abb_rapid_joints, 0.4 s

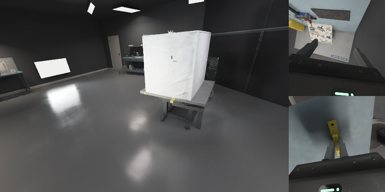R joints 88 66 -122 102 -57 -8 47, 411 -487 23, 0 0 -100, -98 21 0, 14. L joints 102 116 -107 118 -29 20 70, 395 530 271, 77 -44 -45, 50 87 0, 110. Torso joints 825. Base. Camera -403 8 746, -83 -37 -41, -38 92 -6
T_ROB_R: MoveAbsJ [88.3,65.8,-122.4,102.5,-56.8,-7.7,47.0], vmax, fine, tool0;
T_ROB_R: g_MoveTo 13.9;
T_ROB_L: MoveAbsJ [101.8,115.9,-106.8,118.2,-29.3,20.1,70.2], vmax, fine, tool0;
T_ROB_L: g_MoveTo 109.8;
Set_torso [824.7];
Set_base [0.0,0.0,0.0];

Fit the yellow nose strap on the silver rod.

T_ROB_R: MoveAbsJ [89.2,66.2,-122.1,103.2,-57.8,-7.5,47.3], vmax, fine, tool0;
T_ROB_R: g_MoveTo 0.1;
Set_base [-0.3,0.0,0.0];
